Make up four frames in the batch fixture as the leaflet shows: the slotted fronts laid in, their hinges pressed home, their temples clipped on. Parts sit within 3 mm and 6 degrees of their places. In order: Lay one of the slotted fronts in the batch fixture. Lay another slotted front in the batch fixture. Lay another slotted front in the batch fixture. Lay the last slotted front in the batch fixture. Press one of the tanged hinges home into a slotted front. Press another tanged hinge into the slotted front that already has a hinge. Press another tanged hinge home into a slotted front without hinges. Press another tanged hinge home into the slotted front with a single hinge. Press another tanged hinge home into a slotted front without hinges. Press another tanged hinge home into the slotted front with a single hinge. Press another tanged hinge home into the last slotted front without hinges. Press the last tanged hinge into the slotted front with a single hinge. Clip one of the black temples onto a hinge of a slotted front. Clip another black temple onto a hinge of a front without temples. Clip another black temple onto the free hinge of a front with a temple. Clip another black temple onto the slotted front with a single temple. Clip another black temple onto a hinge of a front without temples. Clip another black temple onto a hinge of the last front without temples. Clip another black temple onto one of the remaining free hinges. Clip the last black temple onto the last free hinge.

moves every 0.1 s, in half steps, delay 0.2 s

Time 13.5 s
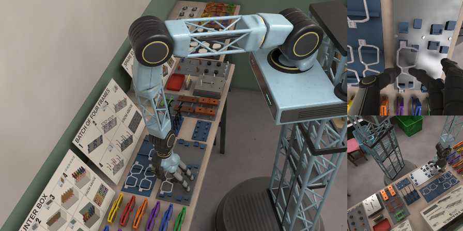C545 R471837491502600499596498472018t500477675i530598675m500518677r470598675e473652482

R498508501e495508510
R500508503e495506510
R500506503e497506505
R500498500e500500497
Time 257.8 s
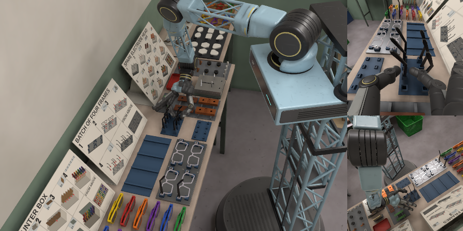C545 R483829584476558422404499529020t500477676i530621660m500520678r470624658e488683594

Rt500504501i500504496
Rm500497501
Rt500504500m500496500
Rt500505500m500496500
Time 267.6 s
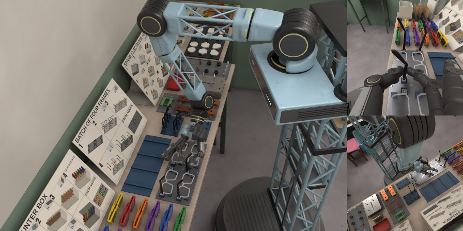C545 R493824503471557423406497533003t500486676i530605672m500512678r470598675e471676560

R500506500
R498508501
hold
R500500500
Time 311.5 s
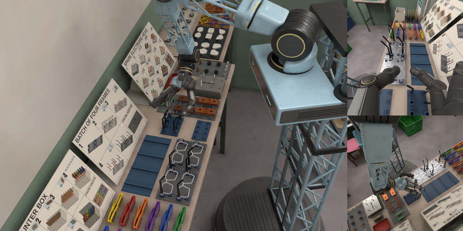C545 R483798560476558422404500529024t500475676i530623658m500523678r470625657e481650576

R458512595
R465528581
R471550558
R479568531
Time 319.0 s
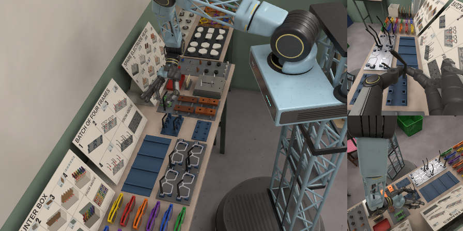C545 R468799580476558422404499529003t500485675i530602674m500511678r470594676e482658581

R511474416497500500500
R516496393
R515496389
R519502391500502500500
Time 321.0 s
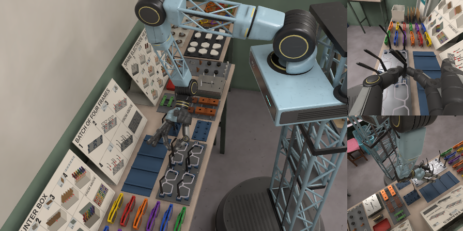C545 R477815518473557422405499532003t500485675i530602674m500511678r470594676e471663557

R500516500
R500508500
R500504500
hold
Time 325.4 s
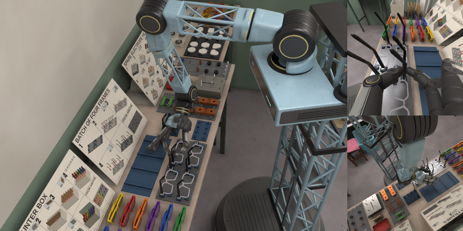C545 R477824518473557422405499532003t500485675i530602674m500511678r470594676e470673558

hold
hold
R499504498
hold
hold
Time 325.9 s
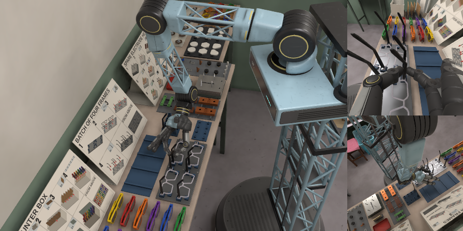C545 R477825518472557423405498532003t500485675i530602674m500511678r470594676e470673558

R500502500t500508497i500505497m500489495
Rt500503499i500502499m500496499
Rt500499500i500501500m500501500
hold
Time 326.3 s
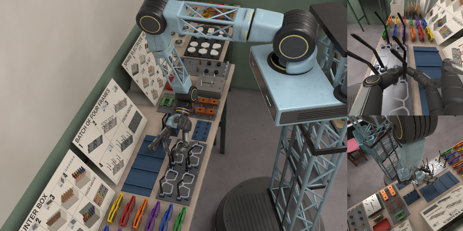C545 R477824518472557423405498532003t500485675i530603674m500511678r470594676e470673558

Rt500499500
Rt500499500i500499501m500500499
R500500500t500496500i500503498m500504500r500506497
Rt500492500i500510494m500509500r500514493
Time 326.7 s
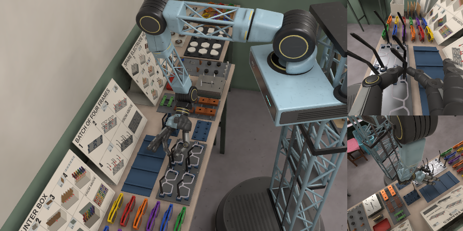C545 R477825518472557423405498532007t500483675i530602674m500513678r470594676e470673558

Rt500490500i500513491m500511500r500517491
Rt500494500i500512492m500507500r500516490
Rt500498500i500514489m500503500r500516489
Ri500509493r500513490
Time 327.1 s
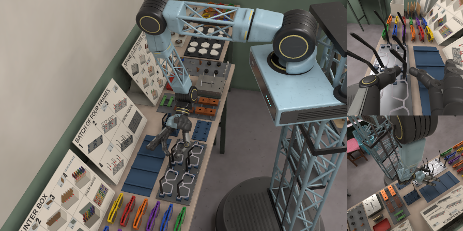C545 R477825518472557423405498532022t500476676i530610669m500521678r470608669e470673558

Ri500509492r500509492
Ri500508493
Ri500505496r500505496
Ri500505496r500505496
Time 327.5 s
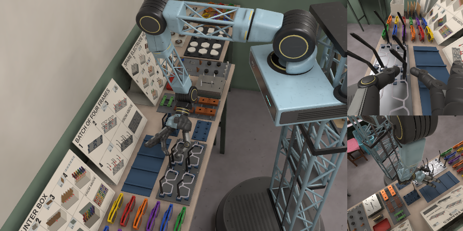C545 R477825518472557423405498532025t500475676i530619662m500523678r470620661e470673558

hold
Ri500502498r500503497
R500498503
R502496509i500502498
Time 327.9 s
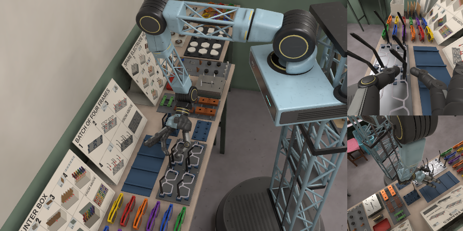C545 R477825518472557423405498532024t500475676i530623658m500523678r470624658e470673558

R506490516
R508484522i500503497
R507474526
R507464526
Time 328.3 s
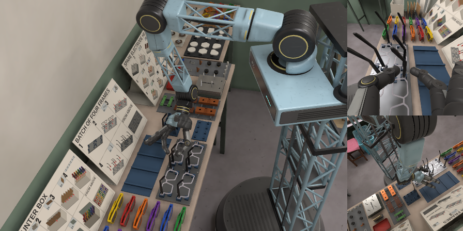C545 R477823520472557423405498532024t500475676i530622659m500523678r470624657e471672559

R506452522
R506442519
R506434522499498498500
R505430530
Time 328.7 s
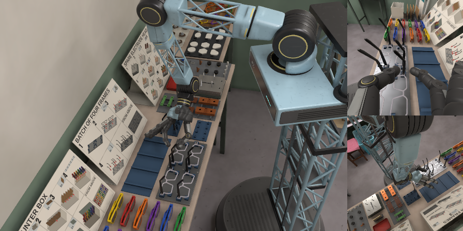C545 R479816525472557423405498532024t500475676i530622659m500523678r470625657e472666561

R505434546499496498500
R505444570
R504460590499496498500
R503480604
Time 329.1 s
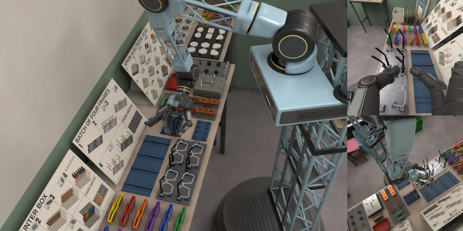C545 R480802532474557423405498531024t500475676i530622659m500523678r470625657e475653562

R501492608499496498500
R503500609
R504504608
R503512604
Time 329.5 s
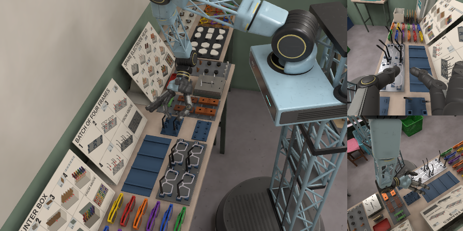C545 R480798553476557422404499529024t500475676i530622659m500523678r470625657e479650570

R503530588
R500550564
R499566533
R499570511
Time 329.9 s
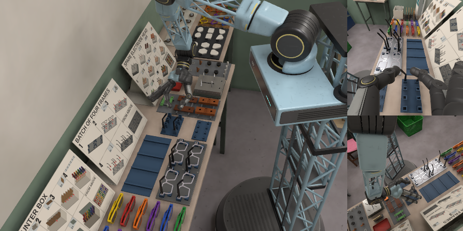C545 R481802572476557421404500529024t500475676i530622659m500523678r470625657e482656580

R497568497
R496562493
R495554494
R496544495
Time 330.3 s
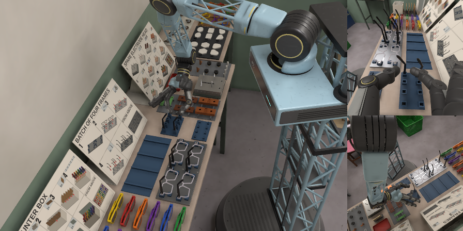C545 R481815575477557421404500528024t500475676i530622659m500523678r470625657e483669584

R496532498
R500524497
R499514498
hold
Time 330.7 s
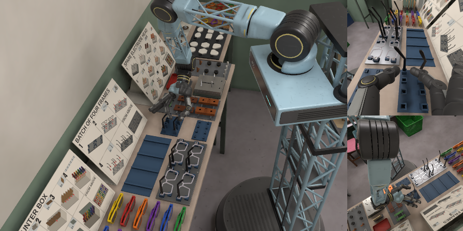C545 R480824574476557421404500529024t500475676i530622659m500523678r470625657e483678585

hold
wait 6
R502502496
R501502492502500499500
R498506486
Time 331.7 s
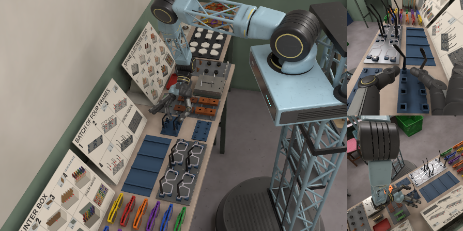C545 R480825574476557422404499529024t500475676i530622659m500523678r470625657e483679585

R495508483504500499500
R497512479
R496512477504500499500
R497512479504500499500
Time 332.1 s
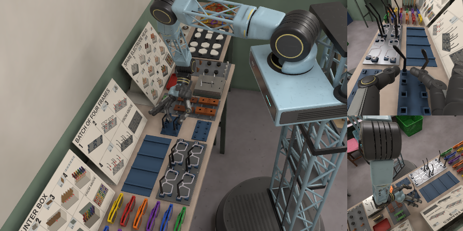C545 R480826572476558422404500529024t500475676i530622659m500523678r470625657e482679583

R497510481504500499500
R498508489
R499504493
R497502497502500499500
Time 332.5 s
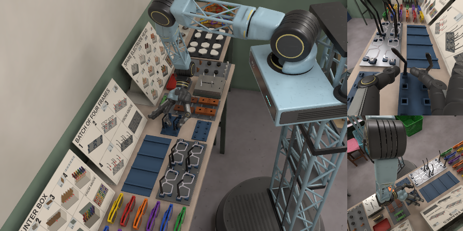C545 R479829567477561424404500529024t500475676i530622659m500523678r470625657e480679580

hold
hold
hold
hold
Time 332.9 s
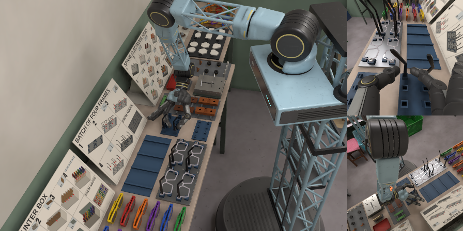C545 R478829567477561425404500529024t500475676i530622659m500523678r470625657e479679579

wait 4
Ri500502498m500499500
Rt500504500m500495500
hold
Rt500504500i500503497m500495500
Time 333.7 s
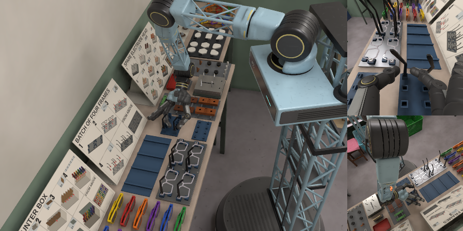C545 R478829567477562425404500529024t500475676i530622659m500523678r470625657e479679579

Rt500504500m500495500
Rt500504500m500495500
Rt500504500m500495500
Rt500504500m500495500
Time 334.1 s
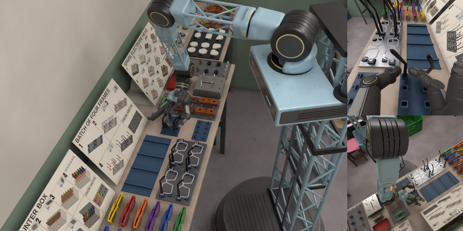C545 R478829567477562425404500529015t500479675i530621660m500517678r470625657e479679579

Rt500504500m500495500
Rt500504500m500495500
Rt500501499m500496498r500499501
Rt500504498i500501499m500492496r500494505
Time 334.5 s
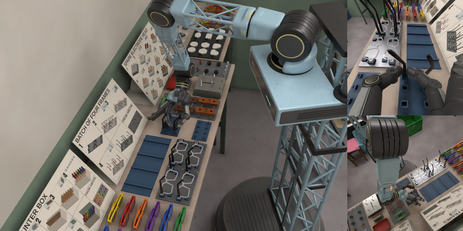C545 R478829567477562425404500529006t500483676i530621661m500512679r470625657e479679579

R502500499t500506497i500496503m500489494r500493506
Ri500493506m500490495r500492506
Rt500507498i500492506m500490496r500492506
Ri500495504r500492506
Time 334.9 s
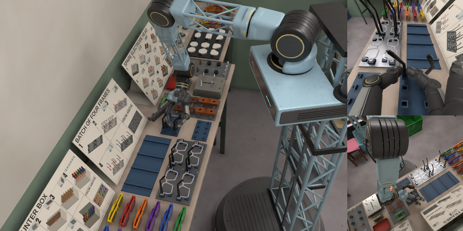C545 R478829567477562425404500529004t500484675i530617664m500511678r470619661e479679579

Ri500496503r500492505
Ri500497502m500489496r500492505
Rr500492505
Rr500492505
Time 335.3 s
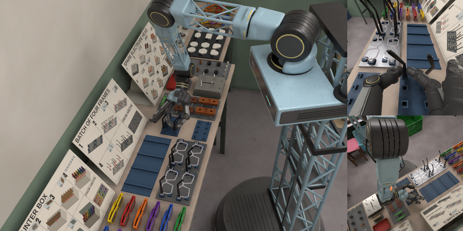C545 R479829566477562425404500529004t500484675i530610669m500511678r470610668e479679579

Ri500499501r500492505
Ri500498501r500492504
R500496500t500508496i500499501m500485493
R500490500t500509496m500484493
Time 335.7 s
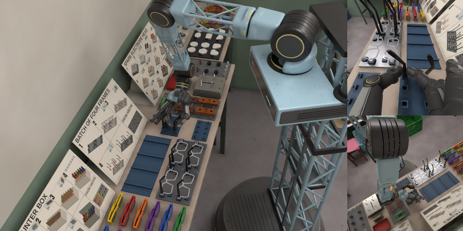C545 R479829566477562425404500529004t500484676i530609670m500511678r470601674e479679579

R500482500t500510496i500503498m500483493r500497501
R500474500
R498468501
R500462503
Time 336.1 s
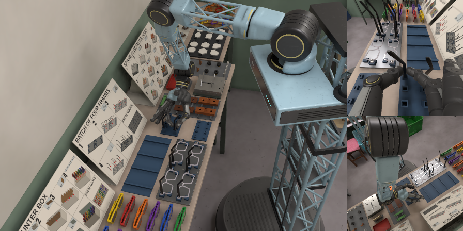C545 R479827566477562425404500529003t500485675i530605672m500511678r470596676e479678579

R505458506
R511454512
R514450517
R512442516
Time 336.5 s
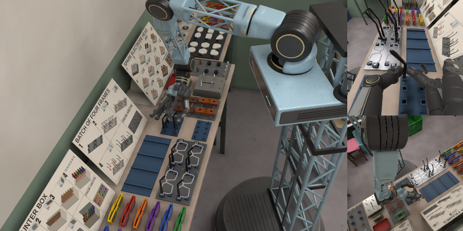C545 R479819567477562425404500529003t500485675i530605672m500511678r470595676e479671578

R509430511
R510420502
R519426486
R538448461496500501500
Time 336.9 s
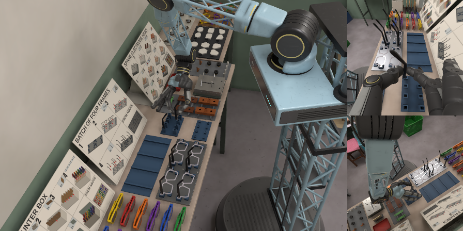C545 R481807570477562425404500529003t500485675i530605672m500511678r470595676e480661578

R558474442494502502500
R571490430493502501500
R573500431494502500500
R568510435494502500500
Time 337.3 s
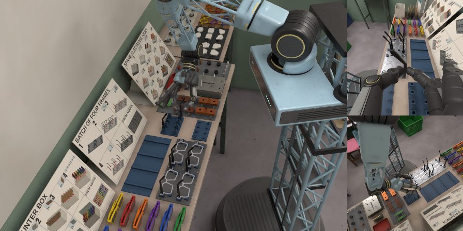C545 R490798562475560424405499530003t500485675i530605672m500511678r470595676e481650576

R558526444
R544542456496500501500
R526554469
R513556481
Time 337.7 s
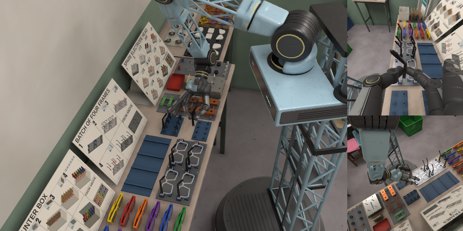C545 R503801549474558423405500532003t500485675i530605672m500511678r470595676e481653577

R503554492
R500548494
R499542496
R499536496
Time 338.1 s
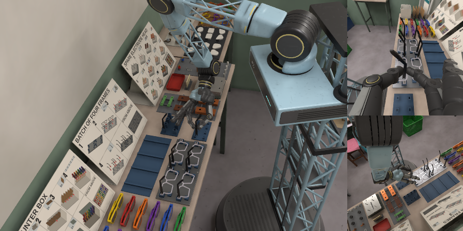C545 R505812546474557422405500532003t500485675i530605672m500511678r470595676e481665580

R499530498
R499522498
R499514498
hold
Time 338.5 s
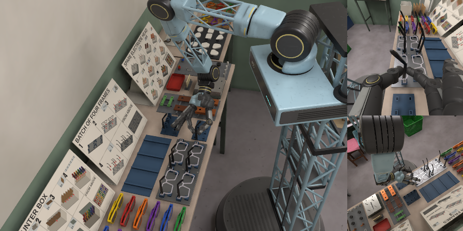C545 R505819545474557422405500531003t500485675i530605672m500511678r470595676e480673581

hold
hold
hold
hold
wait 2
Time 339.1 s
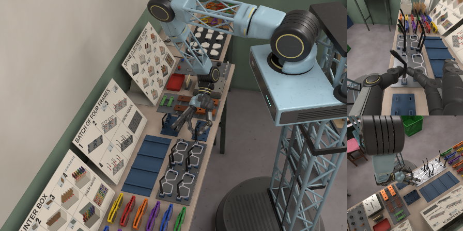C545 R504820545474557422405500532003t500485675i530605672m500511678r470595676e480674581

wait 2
R501502502500502500500
R501504502
R501506502501504502500
R500508503
R501508502498502501500
R500506503
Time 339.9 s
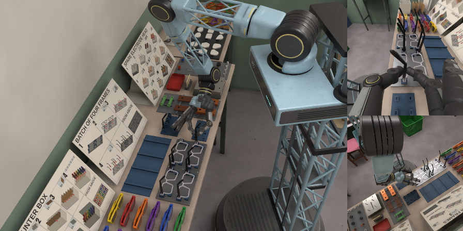C545 R505821545472557423406499533003t500485675i530605672m500511678r470595676e481675582

R501504502
hold
hold
hold
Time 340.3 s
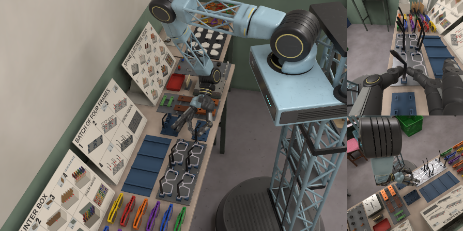C545 R505822546472556422406499534003t500485675i530605672m500511678r470595676e481676583

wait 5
R499500498
R497500497
R497500497
R497500497
hold
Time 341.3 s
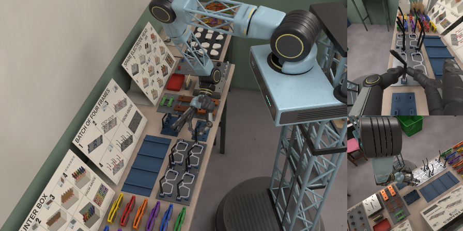C545 R504822546472556422406499534003t500485675i530605672m500511678r470595676e481676583

hold
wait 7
R500500503
R500502503
R500504503
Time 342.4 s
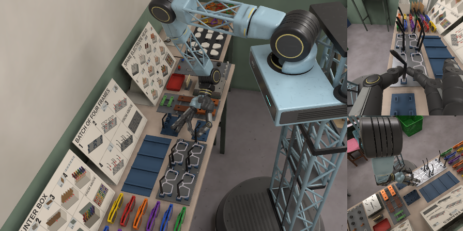C545 R504822545472556422406499534003t500485675i530605672m500511678r470595676e481676582

R500506500
R500506500
R500506500
R498506501
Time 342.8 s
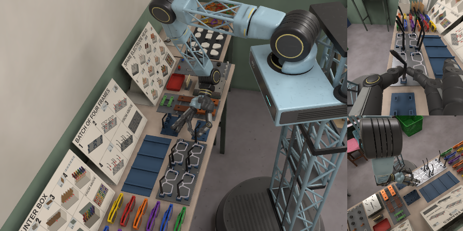C545 R504823546472556422406499534003t500485675i530605672m500511678r470595676e481677583

R498506501
R500504500
R502504499
hold
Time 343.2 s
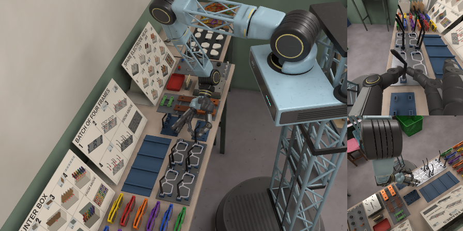C545 R504824546472556422406499534003t500485675i530605672m500511678r470595676e481678583

R500504500
R500504500
R500506500
R499508498
hold
